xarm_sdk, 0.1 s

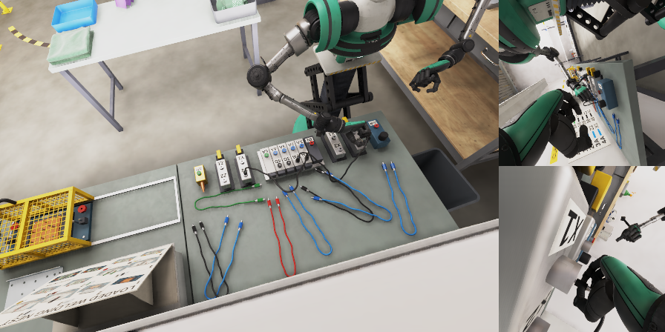R 455 -110 84, 86 40 -31, -45 89 -8, 0, tips 19 37 106, 19 55 108, 6 46 62, -10 43 55, -22 42 50. L 333 171 166, 80 -43 -42, 47 88 0, 12, tips 17 -28 106, 17 -66 108, 6 -44 74, -10 -40 66, -21 -39 59. Base. Camera 876 -654 992, -46 3 -89, 25 96 -9
right.set_servo_cartesian([455.3, -110.0, 84.5, -164.8, 71.6, -139.0])
right.set_gripper_position(0)
right.move_thumb(19.4, 37.3, 105.8)
right.move_index(18.7, 54.8, 107.7)
right.move_middle(6.5, 45.6, 62.4)
right.move_ring(-10.1, 43.5, 55.5)
right.move_little(-22.0, 42.1, 50.5)
left.set_servo_cartesian([332.8, 171.4, 166.5, 179.8, 65.0, 151.6])
left.set_gripper_position(103)
left.move_thumb(17.2, -28.2, 106.0)
left.move_index(17.4, -66.0, 108.1)
left.move_middle(6.1, -43.6, 73.8)
left.move_ring(-9.8, -40.1, 65.7)
left.move_little(-21.1, -39.0, 59.2)
base.move(0.0, 0.0, 0.0)

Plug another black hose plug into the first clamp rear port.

right.set_servo_cartesian([454.1, -109.7, 85.4, -165.0, 71.5, -139.1])
right.move_thumb(21.0, 51.4, 97.8)
right.move_index(22.4, 40.9, 97.6)
right.move_middle(6.5, 45.7, 62.4)
right.move_ring(-10.4, 42.8, 55.7)
right.move_little(-21.6, 42.1, 50.4)
left.set_servo_cartesian([332.4, 171.4, 166.6, 179.7, 65.0, 151.6])
left.set_gripper_position(104)
left.move_thumb(17.3, -27.9, 106.2)
left.move_index(17.9, -66.2, 108.2)
left.move_middle(6.3, -43.5, 74.0)
left.move_ring(-9.9, -40.7, 65.4)
left.move_little(-21.3, -39.3, 58.6)
base.move(0.0, -0.1, 0.0)
